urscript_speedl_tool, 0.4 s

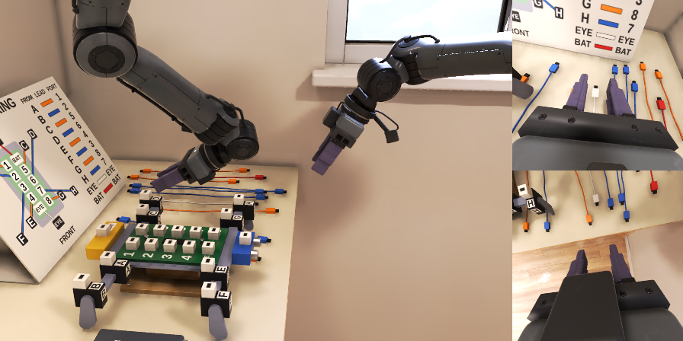R 135 389 977, -50 86 6, 13 0 99, 41. L -211 450 1020, -86 50 10, 11 0 99, 35. Base. Camera 504, 0 38 92, 100 0 0

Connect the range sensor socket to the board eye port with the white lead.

speedl(in_tool([0.000, 0.000, 0.000, 0.00, 0.00, 0.00]), a=5) # right
rq_move(143) # right
speedl(in_tool([-0.047, 0.000, 0.039, 0.03, 0.00, -0.02]), a=5) # left
rq_move(178) # left
set_base([0.000, 0.000, 0.000])
